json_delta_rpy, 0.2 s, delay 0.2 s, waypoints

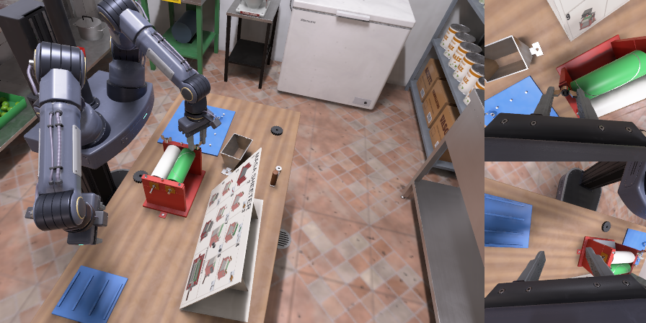R 354 -492 205, -15 40 -91, -31 85 42, 72. L 463 -92 162, 0 -1 -100, -51 -86 1, 39. Base. Camera 766 -819 933, -13 67 -73, 96 27 8

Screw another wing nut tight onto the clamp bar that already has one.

{"right": {"position": {"x": -0.3, "y": 0.4, "z": 0.7}, "rotation": {"roll": -0.4, "pitch": -0.1, "yaw": -0.2}}, "left": {"position": {"x": 0.2, "y": -0.6, "z": -0.5}, "rotation": {"roll": 0.0, "pitch": 0.1, "yaw": -35.6}, "grip": 0.25}, "base": {"forward": -0.1, "left": 0.3, "turn_left": 0.0}}
